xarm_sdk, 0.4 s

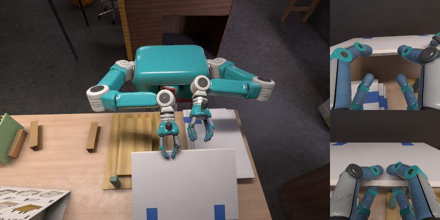R 599 -51 284, 89 3 -46, -32 -69 -65, 13, tips 0 -13 122, 13 0 123, 0 14 123, -14 0 123. L 545 69 311, 94 -8 -34, 18 -74 65, 54, tips 0 33 124, 33 0 123, 0 -34 123, -35 0 123. Base. Camera 854 -97 955, -57 5 -82, 6 100 2
right.set_servo_cartesian([598.6, -50.6, 284.0, -125.1, -36.9, -65.3])
right.set_gripper_position(89)
right.move_thumb(0.0, -12.8, 121.6)
right.move_index(12.7, 0.0, 122.7)
right.move_middle(0.0, 13.8, 122.8)
right.move_ring(-13.8, 0.0, 123.0)
left.set_servo_cartesian([544.6, 69.1, 310.7, 117.7, -42.4, 65.5])
left.set_gripper_position(365)
left.move_thumb(0.0, 33.2, 123.5)
left.move_index(33.1, 0.0, 123.2)
left.move_middle(0.0, -34.3, 123.2)
left.move_ring(-35.4, 0.0, 123.4)
base.move(0.0, 0.0, 0.0)

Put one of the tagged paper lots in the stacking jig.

right.set_servo_cartesian([590.8, -123.1, 296.5, -116.0, -41.1, -61.3])
right.set_gripper_position(0)
right.move_thumb(0.0, 13.7, 100.5)
right.move_index(-27.3, 2.0, 83.7)
right.move_middle(-1.0, -27.1, 83.8)
right.move_ring(27.2, 2.0, 83.0)
left.set_servo_cartesian([530.6, 116.8, 300.9, 126.3, -41.3, 44.0])
left.set_gripper_position(355)
left.move_index(33.2, 0.0, 123.5)
left.move_middle(0.0, -33.0, 123.3)
left.move_ring(-32.7, 0.0, 123.3)
